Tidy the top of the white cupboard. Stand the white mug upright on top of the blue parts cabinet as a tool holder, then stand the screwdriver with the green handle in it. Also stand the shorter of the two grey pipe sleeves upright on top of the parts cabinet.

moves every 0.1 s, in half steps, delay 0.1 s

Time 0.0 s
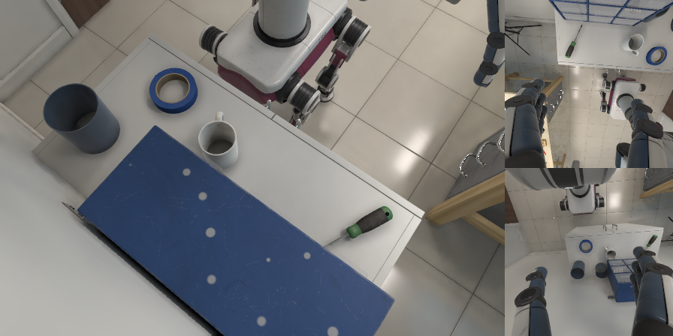C571 R479548390500600500579500439126t500425645i523574647m500574647r477574647e459529457 L545577317500600500421500561126t500576645i523426647m500426647r477426647e535528396

hold
L500504500
L499516498503504496500
L498536496509512491500e500504487
L496560493514520483500e503508476
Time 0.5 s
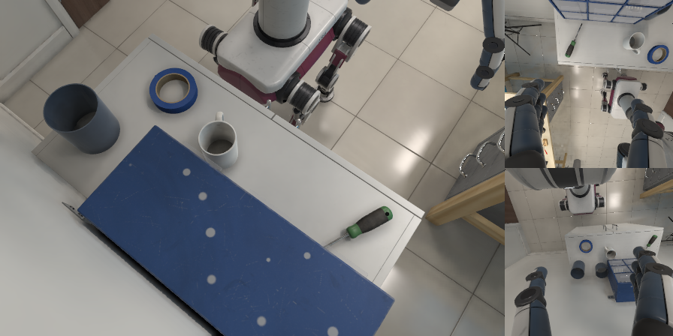C571 R479548391500600500580500439126t500425645i523574647m500574647r477574647e459529457 L545579317502600501422501562126t500576645i523426647m500426647r477426647e535528395

L493582492518528479500e503510469
L492600493521538475500e500516462
L486612496523548472500e500518457
L481622499523560472500e501522452
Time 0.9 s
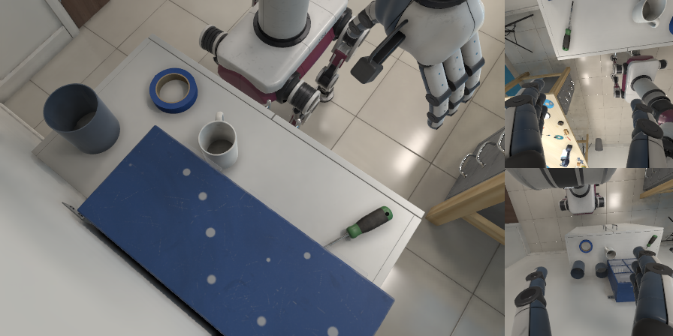C571 R479548390500600500580500439126t500425645i523574647m500574647r477574647e459529457 L544597316520597513439502579126t500576645i523426647m500426647r477426647e535530389

L471626497524570473500e503524451
L459626500524580478500e504528448
L445624503521588484500e505530447
L428620505518596490500e506532449
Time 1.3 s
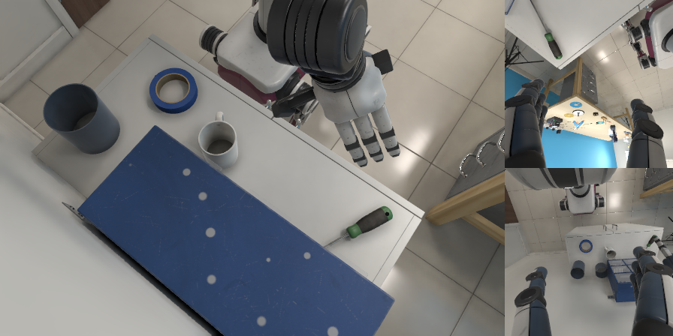C571 R479548390500600500580500439126t500425645i523574647m500574647r477574647e459529457 L537624316545589512488493599126t500576645i523426647m500426647r477426647e535536378

L410610510515598499500e508532452
L394598519515598506500e511532453
L383584527512596514500e515532456
L378568534509590520500e514528463
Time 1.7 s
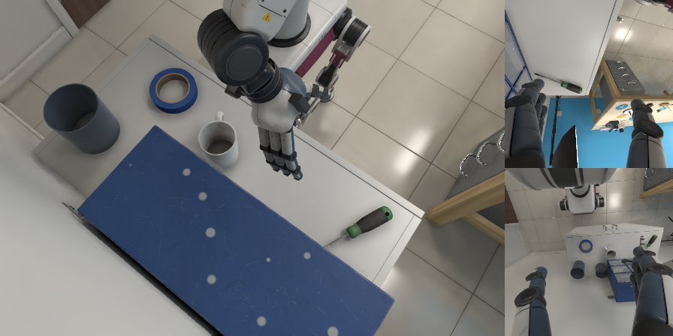C571 R479548390500600500580500439126t500425645i523574647m500574647r477574647e459529457 L517646318546588488555482581126t500576645i523426647m500426647r477426647e536543367

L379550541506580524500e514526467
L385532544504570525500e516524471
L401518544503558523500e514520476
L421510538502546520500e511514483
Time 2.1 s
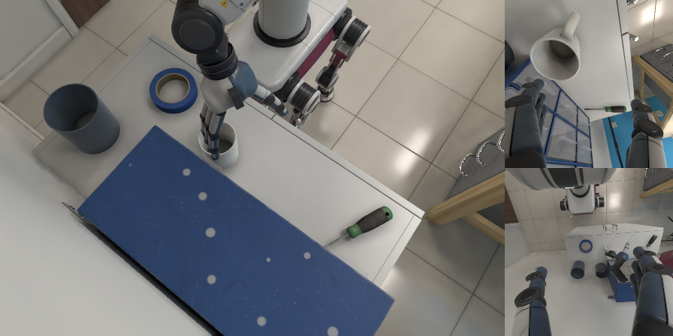C571 R479548390500600500580500439126t500425645i523574647m500574647r477574647e459529457 L492656327520594473592491538126t500576645i523426647m500426647r477426647e538549360

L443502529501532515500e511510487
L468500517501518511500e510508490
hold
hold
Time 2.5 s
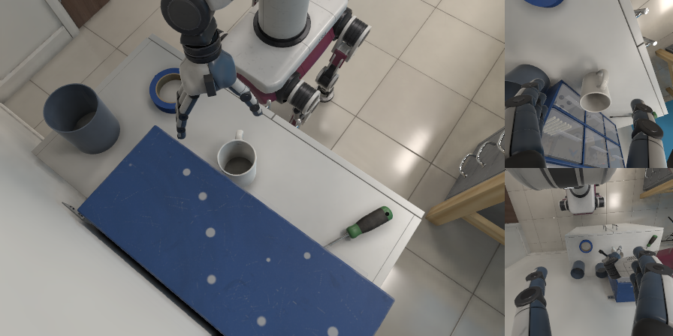C571 R479548390500600500580500439126t500425645i523574647m500574647r477574647e459529457 L481656332505596471598500518126t500576645i523426647m500426647r477426647e540552357

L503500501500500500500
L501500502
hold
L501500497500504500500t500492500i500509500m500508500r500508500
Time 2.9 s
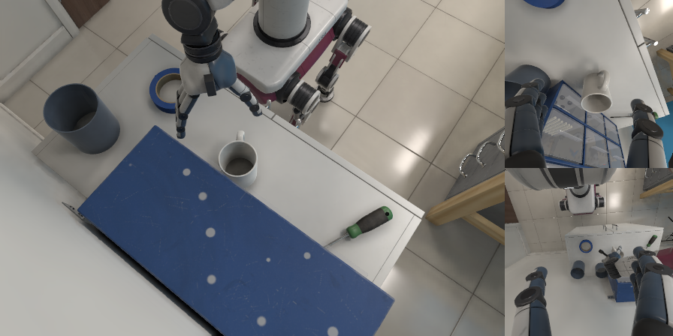C571 R479548390500600500580500439126t500425645i523574647m500574647r477574647e459529457 L481656332505596471598500518126t500576645i523426647m500426647r477426647e540552357

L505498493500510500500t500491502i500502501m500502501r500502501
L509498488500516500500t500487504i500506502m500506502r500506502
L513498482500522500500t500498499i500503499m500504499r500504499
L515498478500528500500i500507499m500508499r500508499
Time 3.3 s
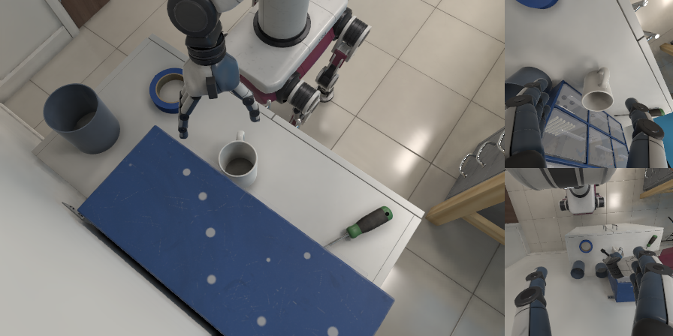C571 R479548390500600500580500439126t500425645i523574647m500574647r477574647e459529457 L482656330503596471600500509117t500566647i523432648m500431648r477431648e542552356

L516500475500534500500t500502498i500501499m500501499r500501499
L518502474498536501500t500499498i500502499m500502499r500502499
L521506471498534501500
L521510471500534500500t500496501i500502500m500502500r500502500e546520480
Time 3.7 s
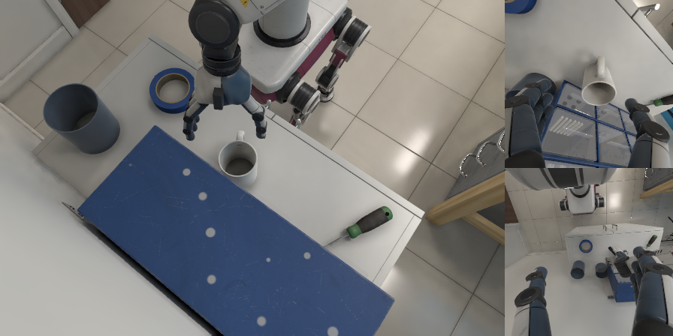C571 R479548390500600500580500439126t500425645i523574647m500574647r477574647e459529457 L486656325495596471599500484111t500566645i523437647m500437647r477437647e550553353

L521514468500534500500t500484503i500509502m500509502r500509502e548528476
L521520468500530500500t500499500i500501500m500501500r500500501
L519526472500526500500m500498500r500498500
L511534478500520500500i500496499m500496499r500496499
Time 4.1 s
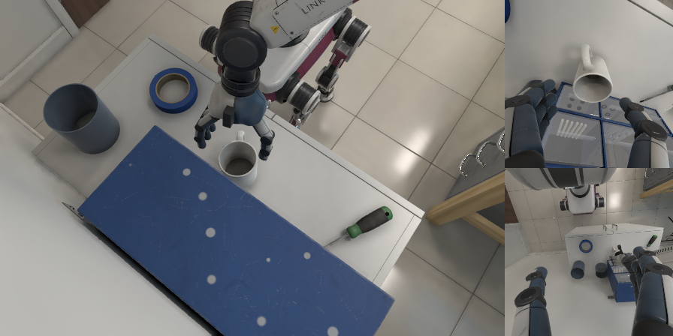C571 R479548390500600500580500439126t500425645i523574647m500574647r477574647e458529457 L490660318489596473593500462100t500559646i523441647m500441647r477441648e560558349

L506548485498510501500
L501558488
L495560491e477530483
L496554493500500500500
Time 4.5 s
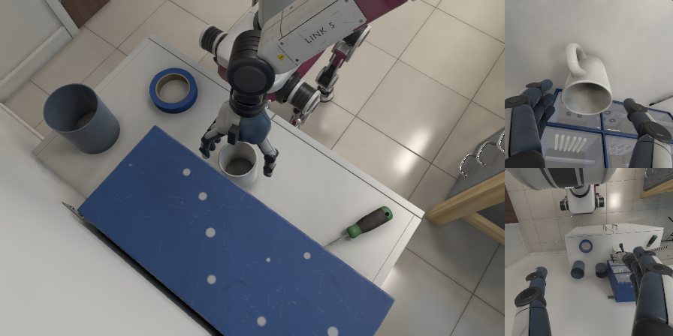C571 R479548390500600500580500439126t500425645i523574647m500574647r477574647e459529457 L491670315487595473590500456107t500563645i523438647m500438647r477438647e559564346

L497544495
L498528496
hold
L500502500
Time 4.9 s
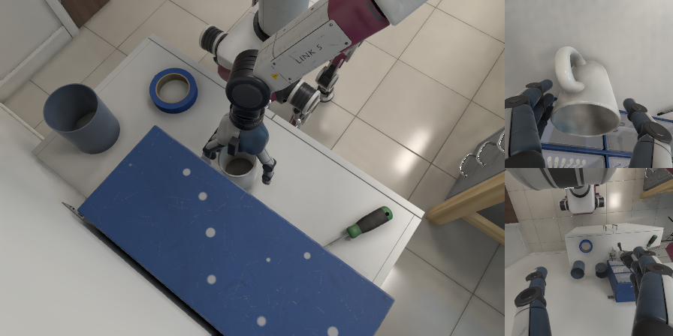C571 R479548390500600500580500439126t500425645i523574647m500574647r477574647e459529457 L490678314487596473590500456108t500563645i523438647m500438647r477438647e555569343

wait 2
Lt500490500i500508500m500508500r500508500
Lt500487500i500512500m500512500r500511500
Li500512500m500512500r500511500
Lt500493500i500512500m500512500r500511500
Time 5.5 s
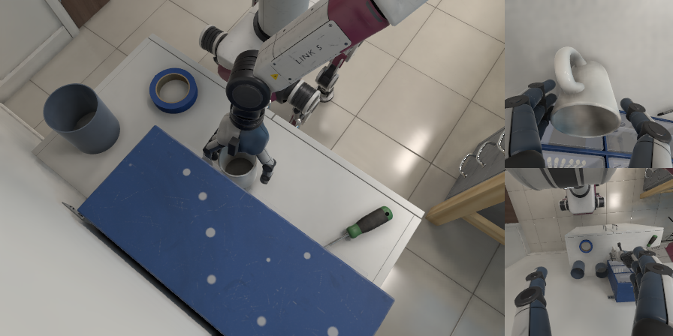C571 R479548390500600500580500439126t500425645i523574647m500574647r477574647e459529457 L490678314487595473590500456094t500557645i523445647m500445647r477444647e555569343

Li500512500m500512500r500511500
Lt500496500i500510500m500499500r500511500
Lt500493500i500505500m500497500r500505500
Lt500491500i500501500r500505500
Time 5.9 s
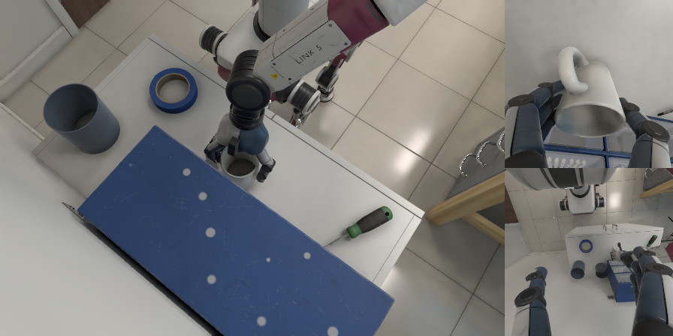C571 R479548390500600500580500439126t500425645i523574647m500574647r477574647e459529457 L490678314487595473590500456077t500550645i523458647m500455647r477457647e555569343

Lt500499500m500501500r500500499
Lt500496500i500505500m500505500r500504500
Lt500489499i500510499m500509500r500507499
Lt500482498i500513498m500511499r500510499
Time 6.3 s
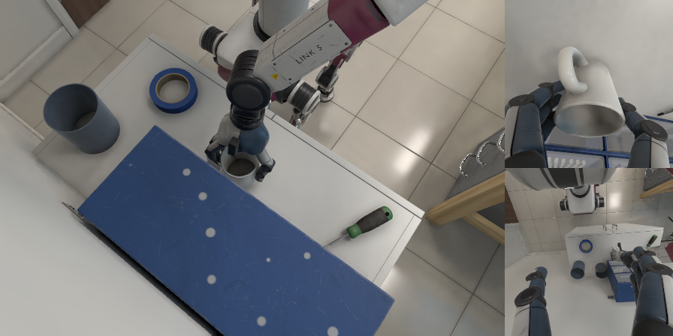C571 R479548390500600500580500439126t500425645i523574647m500574647r477574647e459529457 L490678314487595473590500456076t500547645i523458647m500454647r477461646e555569343

Lr500507499
Lt500479497i500516498m500513499r500509499
hold
Li500516498
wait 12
L500486500
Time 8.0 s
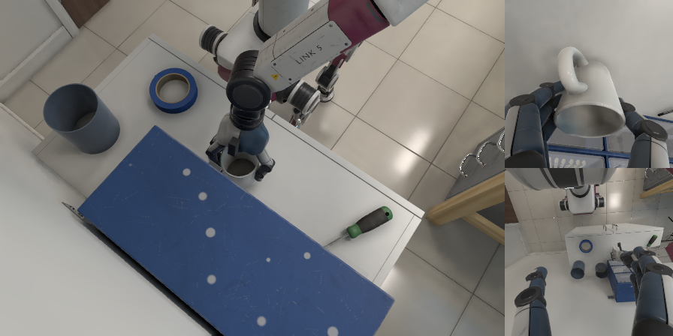C571 R479548390500600500580500439126t500425645i523574647m500574647r477574647e459529457 L490678314486595474590500456071t500545645i523460646m500457647r477466646e555569343

L500472500
L499450503
L500432504500498500500
L501410506500496500500e530462522
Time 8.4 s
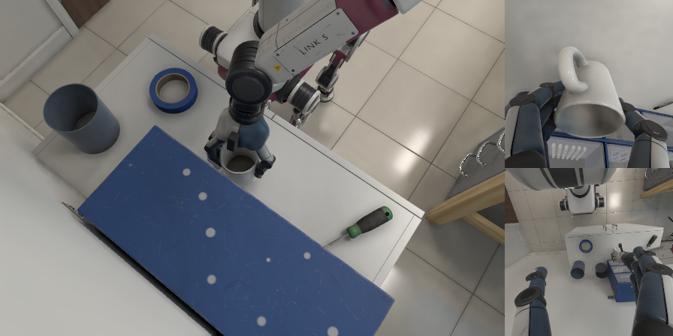C571 R479548390500600500580500439126t500425645i523574647m500574647r477574647e459529457 L490671314486595473590500456071t500545645i523460646m500457647r477466646e557566344

L500398509500494500500e536462524
L499390510500494500500e533460528
L497388511502494499500e525460530
L496386509502494499500e521464530
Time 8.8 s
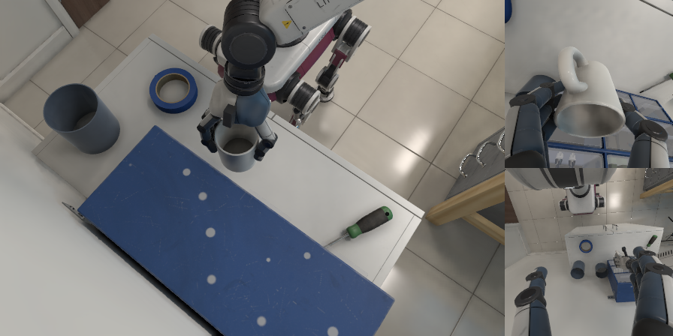C571 R479548390500600500580500439126t500425645i523574647m500574647r477574647e459529457 L490650316487595472591500459071t500545645i523460646m500457647r477466646e564557350

L494386506500494500500e518466529
L492386502499494498500e513470527
L491386500
L489388497502496499500
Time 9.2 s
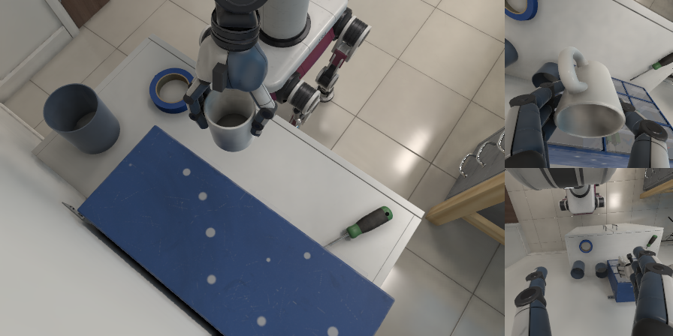C571 R479548390500600500580500439126t500425645i523574647m500574647r477574647e459529457 L489626317489595472593500463071t500545645i523460646m500457647r477466646e569550356

L485388494500496500500
L482388487500494500500
L475394479500494500500
L465408464500494500500e446492504
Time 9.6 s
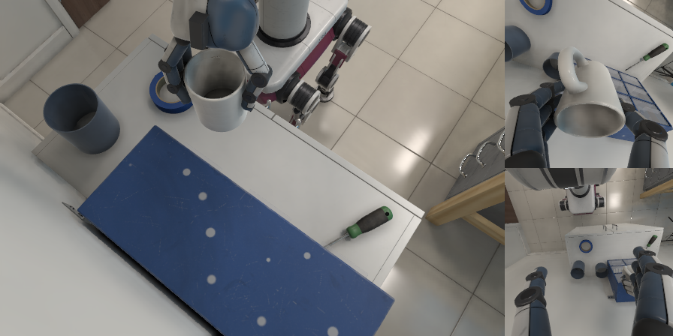C571 R479548390500600500580500439126t500425645i523574647m500574647r477574647e459529457 L486603315490595472594500466071t500545645i523460646m500457647r477466646e566544361

L455428447e428506493
L444460430500494500500e410522485
L438492420
L442520422498494501500
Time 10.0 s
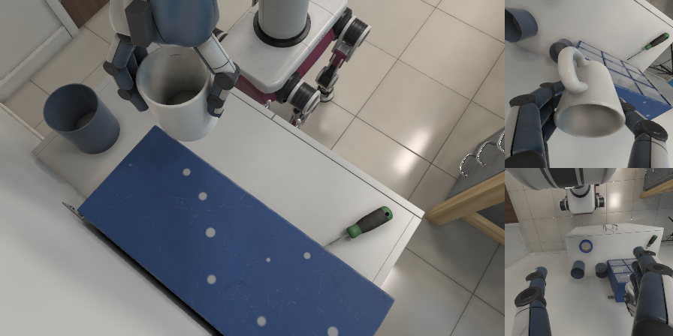C571 R479548390500600500580500439126t500425645i523574647m500574647r477574647e459529457 L476591303491596473595500470071t500545645i523460646m500457647r477466646e551545360

L452536433
L468536454
L484530475497498499500
L494516489
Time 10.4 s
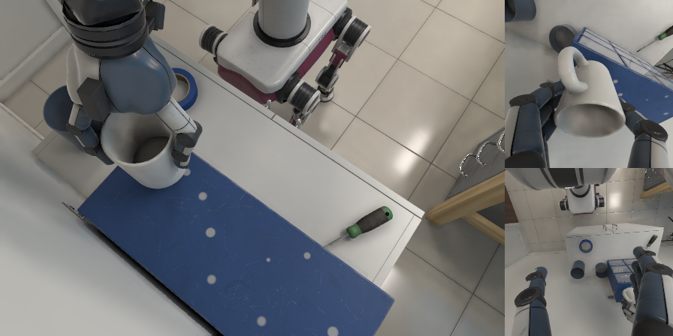C571 R479548390500600500580500439126t500425645i523574647m500574647r477574647e459529457 L467598291492596472596500471071t500545645i523460646m500457647r477466646e534555356

hold
L502500499498500501500
hold
L500498500
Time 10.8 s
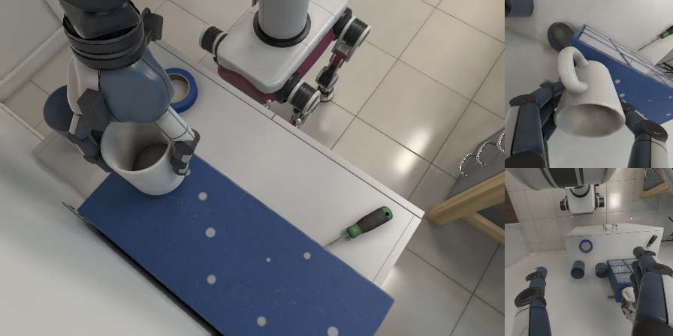C571 R479548390500600500580500439126t500425645i523574647m500574647r477574647e459529457 L467599290492595471596500472071t500545645i523460646m500457647r477466646e533556356

L500500500
L500506500
L501508502
L501510502
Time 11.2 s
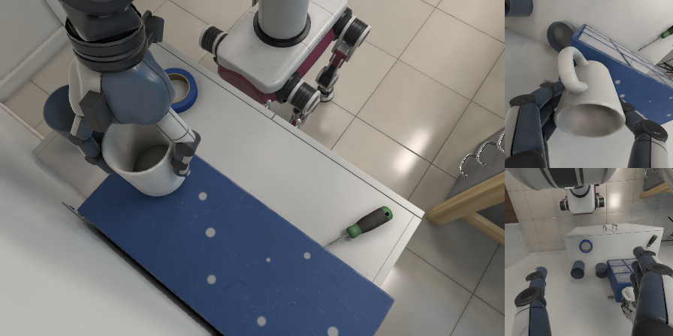C571 R479548390500600500580500439126t500425645i523574647m500574647r477574647e459529457 L467600290492595471596500472071t500545645i523460646m500457647r477466646e533556355

L500510500
L500510500
L499510503
L499508503
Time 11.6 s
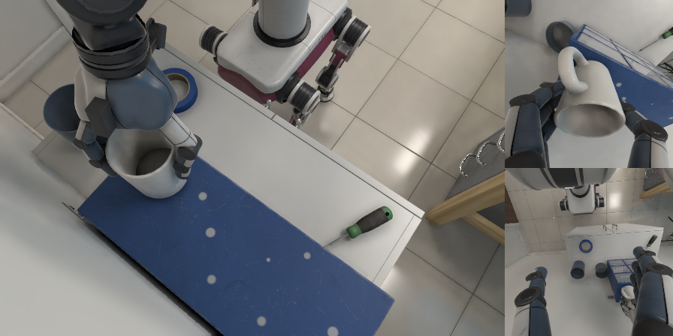C571 R479548390500600500580500439126t500425645i523574647m500574647r477574647e459529457 L467603290492595471596500472071t500545645i523460646m500457647r477466646e534557355

L500508500
L500510500
L500498500
hold
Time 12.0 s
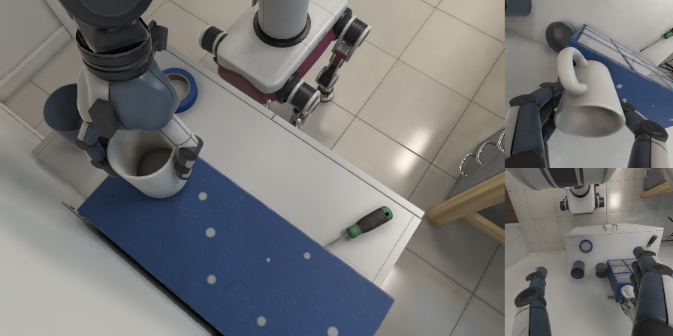C571 R479548391500600500580500439126t500425645i523574647m500574647r477574647e459529457 L467604290491595471596500472071t500545645i523460646m500457647r477466646e535557355

hold
hold
hold
hold
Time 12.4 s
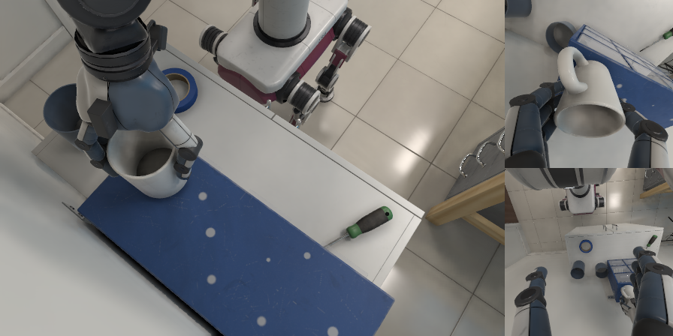C571 R479548390500600500580500439126t500425645i523574647m500574647r477574647e459529457 L467603290492595471596500472071t500545645i523460646m500457647r477466646e534557355

Lt500484498i500512499m500509499r500506499
Lt500495500i500504500m500503500r500502500
L501496502t500501500i500499500m500499500r500499500
L501494502t500502500i500498500m500498500r500498500
L501482502t500503500i500497500m500497500r500497500
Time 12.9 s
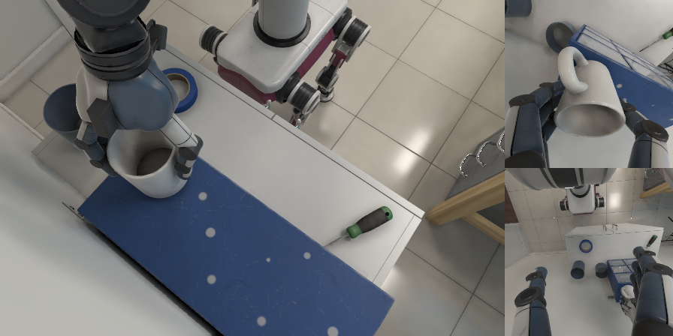C571 R479548390500600500580500439126t500425645i523574647m500574647r477574647e459529457 L467603290492595471596500472074t500547645i523458647m500455647r477465646e534557355

L500466504t500504500i500496500m500496500r500496500
L501452506t500512500i500488500m500489500r500479500
L502442508t500515500i500484500m500486500r500473499
L501448506t500510500m500490500r500481500
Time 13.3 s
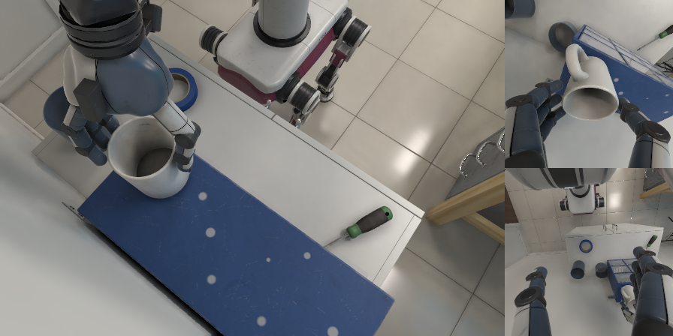C571 R479548390500600500580500439126t500425645i523574647m500574647r477574647e459529457 L467595291492595471596500472089t500555645i523450647m500448647r477452647e533555356

L501460506r500493500
L501480502
Lr500501500
L500500500
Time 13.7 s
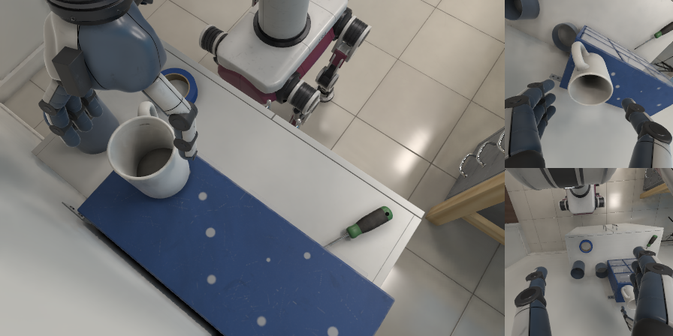C571 R479548390500600500580500439126t500425645i523574647m500574647r477574647e459529457 L467588292492595471596500472102t500561645i523441647m500441647r477439647e530554359

hold
hold
L519492501501500502500t500491500i500508500m500508500r500508500
L541486500505502504500t500488500i500512500m500511500r500511500
L569482501507506510500t500489500i500512500m500511500r500511500
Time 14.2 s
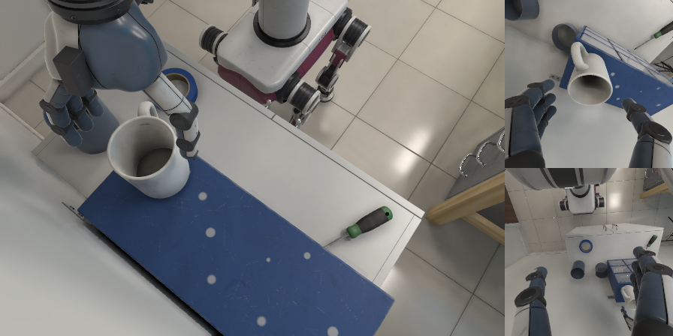C571 R479548390500600500580500439126t500425645i523574647m500574647r477574647e459529457 L468588292492595471596500472100t500560645i523442647m500442647r477442647e532554359

L589488504512508514500t500493500i500512500m500511500r500511500
L603504506517512518500t500495500i500512500m500511500r500512500
L606526506519516522500t500495500i500512500m500512500r500512500e645518474
L599552503519520522500t500493500i500505500m500510500r500511500e641544471
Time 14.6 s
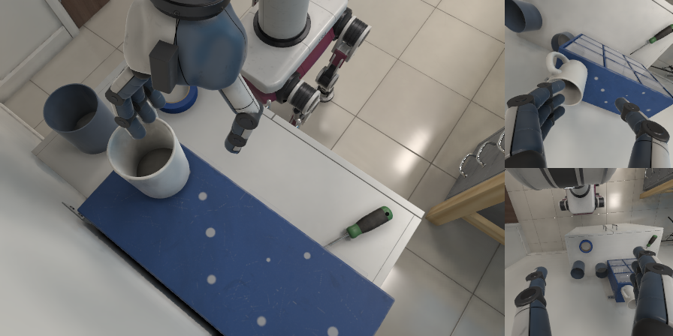C571 R479548391500600500580500439126t500425645i523574647m500574647r477574647e458529457 L485586293481596480594511467075t500550645i523458647m500457647r477456647e554549356

L590570499518522520500t500491500i500505500m500505500r500505500
L578582492514524517500t500491500m500504500r500504500
L570586487510526510500t500494500i500501500m500501500r500501500
L564590484506528503500t500496499i500503499m500504499r500504499
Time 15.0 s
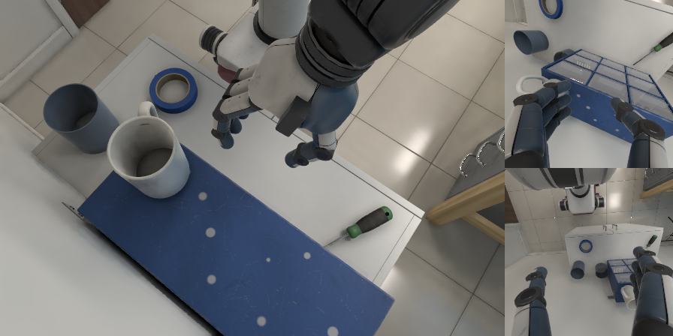C571 R479548390500600500580500439126t500425645i523574647m500574647r477574647e458529457 L504599293465593495584529455059t500542645i523465647m500465647r477466647e581560351

L560594481501528497500t500497500i500502500m500501500r500501500
L557594478498528492500t500495500i500502500m500502500r500502500
L556594477495530487500t500488498i500506499m500505499r500505499
L555592475492530481500t500498500i500501500m500501500r500501500
